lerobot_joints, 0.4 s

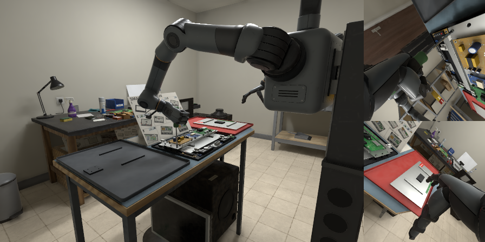R joints 79 120 -102 114 109 -29 -13, 469 -515 183, 0 0 -100, 98 21 0, 96, tips 17 -26 116, 31 121 114, 6 122 115, -20 122 111. L joints 103 41 -139 68 -165 -93 122, 497 121 170, -13 -96 -24, 90 -22 38, 0, tips 23 -35 94, 25 -44 67, 6 -39 66, -13 -38 59. Torso joints 729. Base. Camera -164 804 370, 70 -68 -22, -70 -72 -1
{"right_j1.pos": 79.0, "right_j2.pos": 119.8, "right_j3.pos": -102.3, "right_j4.pos": 114.4, "right_j5.pos": 109.2, "right_j6.pos": -28.6, "right_j7.pos": -12.5, "right_grip.pos": 100, "right_thumb_x.pos": 16.5, "right_thumb_y.pos": -26.4, "right_thumb_z.pos": 115.9, "right_index_x.pos": 30.7, "right_index_y.pos": 120.8, "right_index_z.pos": 113.8, "right_middle_x.pos": 5.6, "right_middle_y.pos": 122.3, "right_middle_z.pos": 115.0, "right_ring_x.pos": -19.5, "right_ring_y.pos": 121.9, "right_ring_z.pos": 111.3, "left_j1.pos": 102.7, "left_j2.pos": 41.2, "left_j3.pos": -139.0, "left_j4.pos": 67.9, "left_j5.pos": -165.2, "left_j6.pos": -93.4, "left_j7.pos": 121.9, "left_grip.pos": 0, "left_thumb_x.pos": 22.7, "left_thumb_y.pos": -35.3, "left_thumb_z.pos": 93.7, "left_index_x.pos": 24.8, "left_index_y.pos": -43.7, "left_index_z.pos": 67.3, "left_middle_x.pos": 5.6, "left_middle_y.pos": -39.2, "left_middle_z.pos": 65.5, "left_ring_x.pos": -13.0, "left_ring_y.pos": -37.7, "left_ring_z.pos": 59.1, "t1.pos": 728.5, "forward.pos": 0.0, "left.pos": 0.0, "turn_left.pos": 0.0}

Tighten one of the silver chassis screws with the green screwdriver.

{"right_j1.pos": 79.0, "right_j2.pos": 119.9, "right_j3.pos": -102.3, "right_j4.pos": 114.4, "right_j5.pos": 109.2, "right_j6.pos": -28.6, "right_j7.pos": -12.5, "right_grip.pos": 100, "right_thumb_x.pos": 16.3, "right_thumb_y.pos": -29.8, "right_thumb_z.pos": 114.1, "right_index_x.pos": 30.3, "right_index_y.pos": 120.5, "right_index_z.pos": 114.4, "right_middle_x.pos": 5.6, "right_middle_y.pos": 122.3, "right_middle_z.pos": 115.1, "right_ring_x.pos": -20.0, "right_ring_y.pos": 121.7, "right_ring_z.pos": 111.3, "left_j1.pos": 103.3, "left_j2.pos": 37.0, "left_j3.pos": -142.0, "left_j4.pos": 65.1, "left_j5.pos": -165.0, "left_j6.pos": -97.8, "left_j7.pos": 117.9, "left_grip.pos": 0, "left_thumb_x.pos": 22.7, "left_thumb_y.pos": -36.1, "left_thumb_z.pos": 93.7, "left_index_x.pos": 24.8, "left_index_y.pos": -45.1, "left_index_z.pos": 63.9, "left_middle_x.pos": 5.6, "left_middle_y.pos": -40.7, "left_middle_z.pos": 57.9, "left_ring_x.pos": -13.0, "left_ring_y.pos": -38.5, "left_ring_z.pos": 58.6, "t1.pos": 728.6, "forward.pos": 0.0, "left.pos": 0.1, "turn_left.pos": 0.0}
